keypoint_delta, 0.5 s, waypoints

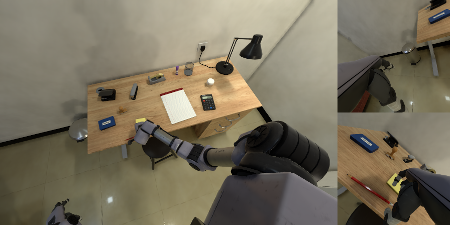R -199 885 294, 0 100 0, -38 0 93, 39, tips 15 9 117, 24 83 118, 5 44 74, -11 40 66, -27 38 60. L -493 816 -145, 0 100 0, 81 0 -58, 96, tips 15 12 123, 26 -105 124, 5 -106 125, -16 -106 122, -40 -102 103. Base. Head -54 63. Camera 928, 0 89 45, 100 0 0

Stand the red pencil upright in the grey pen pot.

R501514500495499513505499488t500510491i500491492m500500500r500500500l500500500 L500500500 B500500500 E501500
